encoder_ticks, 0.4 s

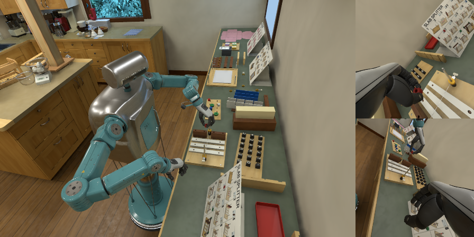R joints 39 86 -33 133 92 -57 -6, 360 -276 1074, 0 -1 -100, 64 77 -1, 33, tips 15 23 124, 21 71 125, 4 71 125. L joints 73 37 -65 126 48 -90 61, 446 94 1081, 1 -2 -100, -95 30 -2, 10, tips 15 -32 124, 21 -55 125, 4 -59 126. Torso joints 371. Base. Camera 586 -816 1893, -25 73 -63, 96 25 -9
2494,3031,1669,3561,3099,1404,1979,33,15,23,124,21,71,125,4,71,125,2874,2474,1309,3481,2597,1019,2737,10,15,-32,124,21,-55,125,4,-59,126,371,0,0,2048

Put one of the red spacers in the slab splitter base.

2492,3030,1668,3561,3096,1407,1979,33,15,22,124,21,71,125,4,71,125,2875,2298,1235,3372,2514,1017,2773,0,15,-49,119,20,-47,122,5,-50,122,373,0,0,2048
